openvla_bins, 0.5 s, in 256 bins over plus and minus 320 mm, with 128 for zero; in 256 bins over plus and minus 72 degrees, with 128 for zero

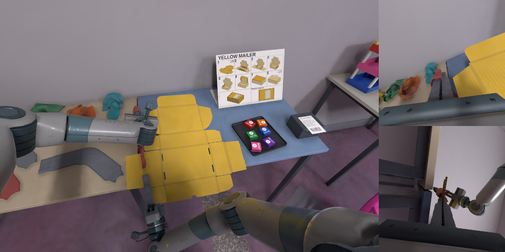R -180 214 755, -28 -90 34, 8 -37 -92, 3. L -242 -67 854, -35 -36 86, 91 8 40, 3. Base. Camera 1512, 0 -69 -73

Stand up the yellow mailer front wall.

128 129 131 128 128 128 0 128 128 128 128 128 128 0 128 128 128
